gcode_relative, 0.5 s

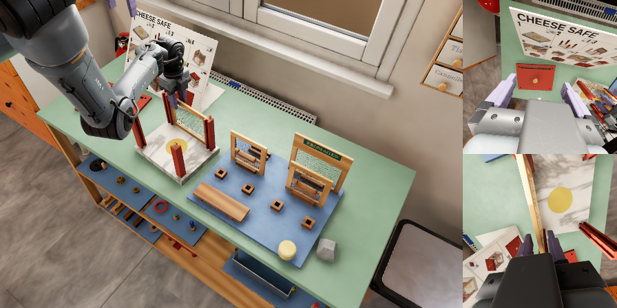R 447 -82 168, 0 0 -100, -99 12 0, 32. L 587 259 341, 0 0 -100, 0 -100 0, 94. Base. Camera -177 -714 978, 52 34 -79, 55 -84 0

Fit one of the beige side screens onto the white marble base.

T1 G91 G1 X-0.3 Y-17.5 Z60.1
